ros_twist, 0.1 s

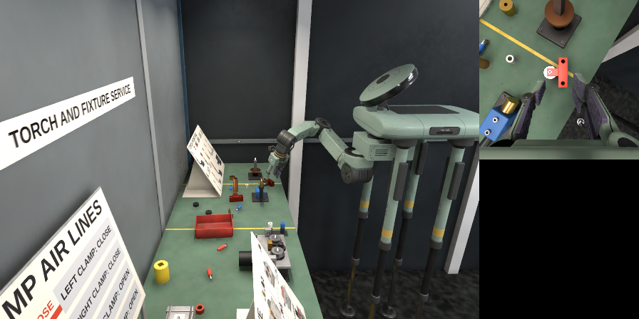R 616 -127 70, 22 -36 -91, -86 -52 0, 48. Base. Camera 784 1392 730, 0 -94 -35, -100 0 -1

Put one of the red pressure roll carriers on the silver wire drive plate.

twist: {linear: {x: -0.012, y: -0.009, z: -0.031}, angular: {x: 0.00, y: 0.00, z: 0.00}}
gripper: {position: 0.048}
cmd_vel: {linear: {x: 0.000, y: 0.000}, angular: {z: 0.00}}
